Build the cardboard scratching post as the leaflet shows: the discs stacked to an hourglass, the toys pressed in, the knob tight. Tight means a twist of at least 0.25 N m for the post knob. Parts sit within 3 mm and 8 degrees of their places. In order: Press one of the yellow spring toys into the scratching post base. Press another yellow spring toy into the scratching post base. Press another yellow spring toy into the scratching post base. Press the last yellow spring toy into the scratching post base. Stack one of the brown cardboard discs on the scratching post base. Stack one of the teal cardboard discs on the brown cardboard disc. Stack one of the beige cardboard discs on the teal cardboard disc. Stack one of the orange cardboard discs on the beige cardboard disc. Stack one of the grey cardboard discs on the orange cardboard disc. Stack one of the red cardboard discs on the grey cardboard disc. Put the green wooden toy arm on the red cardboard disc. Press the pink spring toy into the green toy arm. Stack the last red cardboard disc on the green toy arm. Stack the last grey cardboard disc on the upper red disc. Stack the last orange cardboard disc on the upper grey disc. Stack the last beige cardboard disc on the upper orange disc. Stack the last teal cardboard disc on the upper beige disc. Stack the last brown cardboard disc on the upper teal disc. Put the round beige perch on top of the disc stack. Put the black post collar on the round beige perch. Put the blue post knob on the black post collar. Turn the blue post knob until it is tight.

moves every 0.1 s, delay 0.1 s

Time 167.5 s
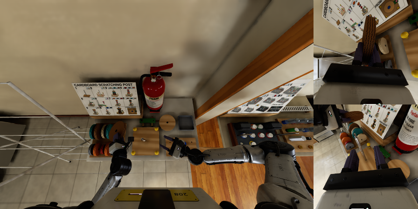C569 R506657255413529541543503590042e627621239 L444660260466544583546585473017e416640154 E500569

L516492492509509512500
L516492492509510512500
L516493491510510513500
L516494491510509513500
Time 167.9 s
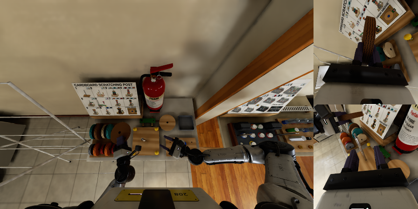C569 R507657255413529541543503590042e627621239 L451657256472527592526595480017e414637151 E500569

L518494491509509513500e490498502
L519494491509510513500
L519495492510510513500
L521495492509509512500
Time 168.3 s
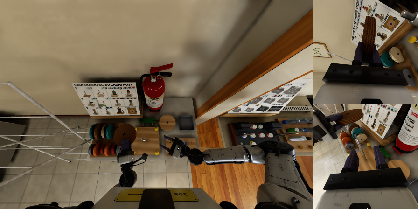C569 R507657255413529541543503590042e627621239 L459654252482509598504600492017e410637152 E500569

L528495491506506508500
L535497489
L540503490
L539510494
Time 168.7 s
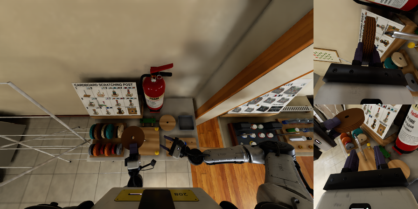C569 R507657255413529541543503590042e627621239 L474654247487503599497600497017e418639152 E500569

L525512498
L509510500
L500506500500501501500
hold
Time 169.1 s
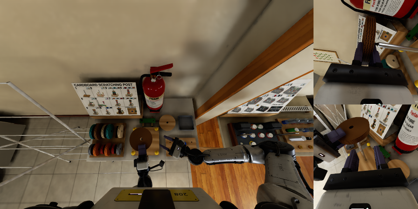C569 R506657255413529541543503590042e627621239 L480658247487502599497600497017e423642153 E500569

L500500501500500500500
hold
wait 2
L500501500
L500503501501500499500
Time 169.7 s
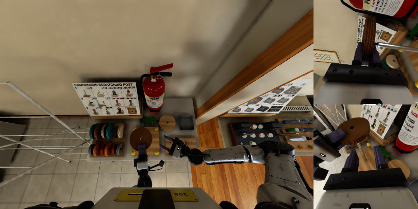C569 R507657255413529541543503590042e627621239 L480658247487502599497600497017e423642153 E500569

L500504502
L500504501
L500505500
L500506500
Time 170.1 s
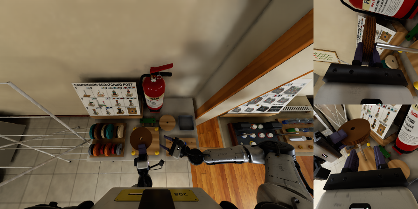C569 R507657255413529541543503590042e627621239 L480660247487502599498600498017e423643154 E500569

L500506500
L500505500
L500505499
L500505500
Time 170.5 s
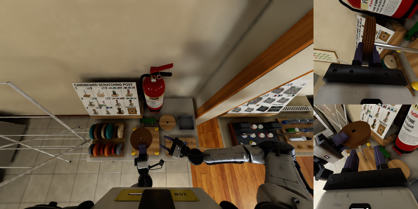C569 R507657255413529541543503590042e627621239 L480662247487502599498600498017e423643155 E500569

L500505500
L500505500
L499505500
L499505500
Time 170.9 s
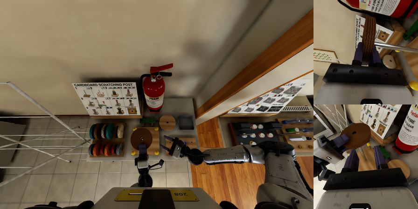C569 R507657255413529541543503590042e627621239 L480664247487502599498600498017e423644156 E500569

L500505500
L501506500
L499499501
hold
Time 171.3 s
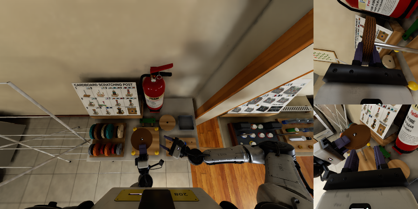C569 R507657255413529541543503590042e627621239 L480667247487501599498600498017e423644156 E500569

hold
hold
L500500500
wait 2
L501500500499501500500
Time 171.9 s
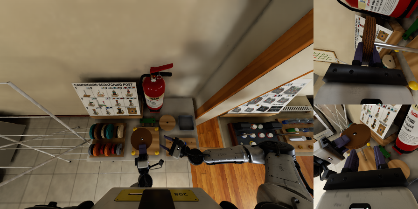C569 R507657255413529541543503590042e627621239 L480665247487502599498600498017e423644156 E500569

L501501500
L501503500
L500504500
L500505501
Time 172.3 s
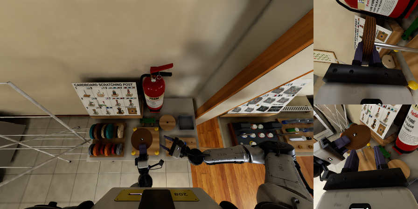C569 R507657255413529541543503590042e627621239 L480666247488502599498600497017e423644156 E500569

L500505501
L500505501
L500504501
L501504501
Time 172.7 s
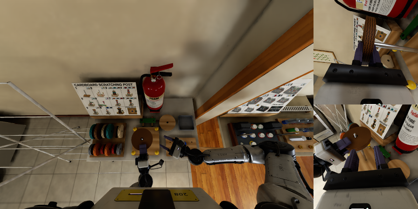C569 R507657255413529541543503590042e627621239 L480668247488502599498600497017e423644157 E500569

L501504501
L500504501
L500504501
L500505501
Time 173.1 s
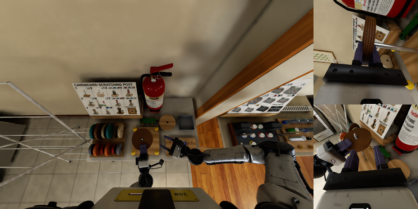C569 R507657255413529541543503590042e627621239 L480670247488502599498600497017e423645158 E500569

L500504501
hold
hold
hold
L499503501
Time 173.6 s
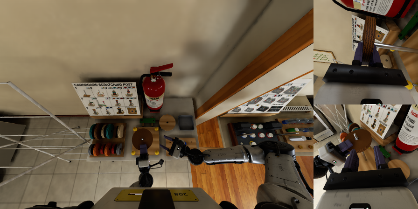C569 R507657255413529541543503590042e627621239 L480671247488502599498600497017e423645158 E500569

L499510501
L500514501
L500516501
L500516501
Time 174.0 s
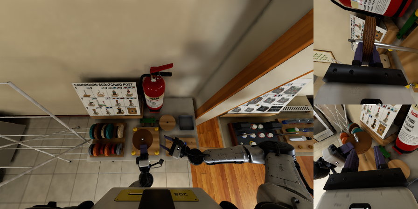C569 R507657255413529541543503590042e627621239 L480676247488502599498600497017e424646160 E500569

L500516501
L500515501
L500516501
L500516501
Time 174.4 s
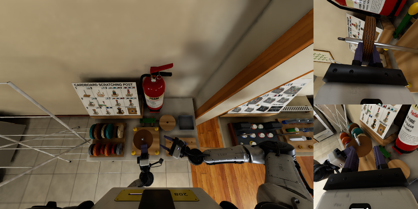C569 R507657255413529541543503590042e627621239 L480683247488502599498600497017e425648163 E500569

L500515501
L500515501
L500516501
L500516501
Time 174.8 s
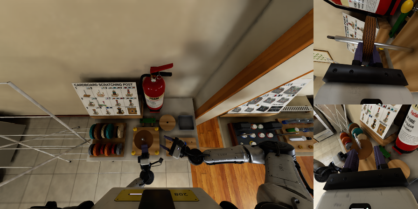C569 R507657255413529541543503590042e627621239 L480690247488502599498600498017e426649165 E500569

L500516501
L500516501
L500516501
L500512501
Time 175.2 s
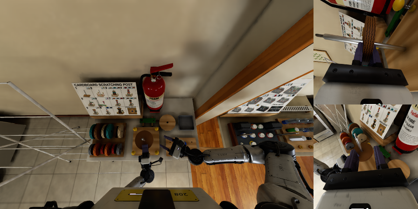C569 R507657255413529541543503590042e627621239 L480697247488502599498600497017e428651168 E500569

hold
L500501501
hold
hold
L500503501
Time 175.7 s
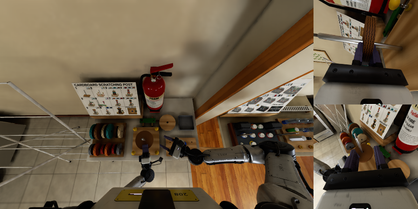C569 R507657255413529541543503590042e627621239 L480698247488502599498600497017e429651169 E500569

L500508501
L500512501
L500513501
L500513501
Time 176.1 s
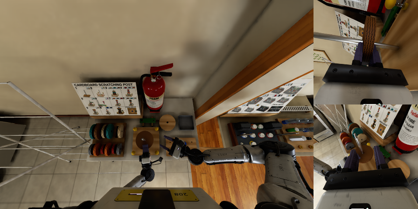C569 R507657255413529541543503590042e627621239 L480703247488502599498600497017e430653171 E500569

L500513501
L500513501
L500513501
L500513501
